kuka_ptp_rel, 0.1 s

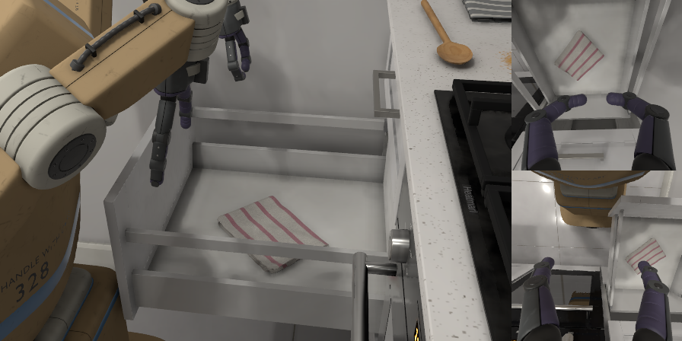R joints 164 -17 -115 47 55 115 -153, 327 44 834, -12 0 -99, 0 100 0, 126, tips 0 -74 146, 0 74 147. L joints 35 143 11 112 -71 50 37, 360 441 763, 25 0 -97, 0 100 0, 26, tips 0 22 131, 0 -21 130. Torso joints 58. Camera 543 -623 1245, -13 83 -55, 99 15 0

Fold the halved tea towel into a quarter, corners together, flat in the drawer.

END
